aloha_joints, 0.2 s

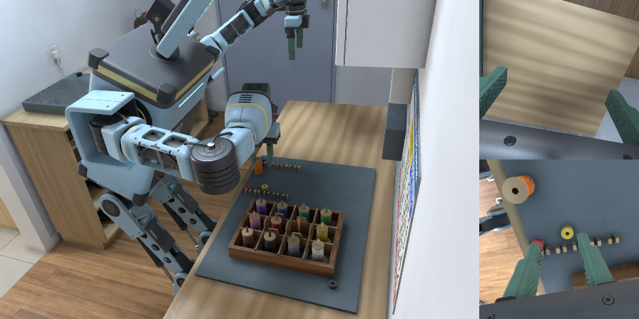R joints 116 21 -86 117 -89 94 5, 380 -37 102, 1 -1 -100, 100 2 1, 40. L joints 153 64 -94 109 -64 112 -130, 401 344 308, 0 0 -100, 0 100 0, 110. Torso joints 416. Base. Camera 700 -957 751, -33 77 -55, 94 33 -9
[2.665, 1.124, -1.638, 1.908, -1.117, 1.957, -2.277, 1.00, 2.017, 0.365, -1.500, 2.046, -1.548, 1.644, 0.095, 0.36, 0.416, 0.000, 0.000, 0.000]

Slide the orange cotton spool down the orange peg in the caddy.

[2.665, 1.124, -1.638, 1.909, -1.116, 1.956, -2.277, 1.00, 2.018, 0.241, -1.523, 2.028, -1.556, 1.620, 0.199, 0.36, 0.416, 0.000, 0.000, 0.000]
